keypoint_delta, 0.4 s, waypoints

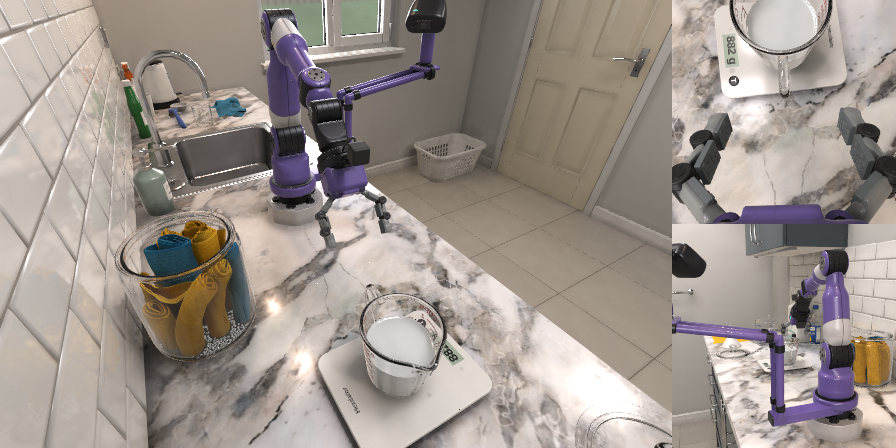R 29 320 407, 24 78 -58, -92 -1 -39, 82. Camera 498, -2 58 82, 100 3 0

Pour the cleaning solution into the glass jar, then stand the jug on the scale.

R497485509499500500499500500
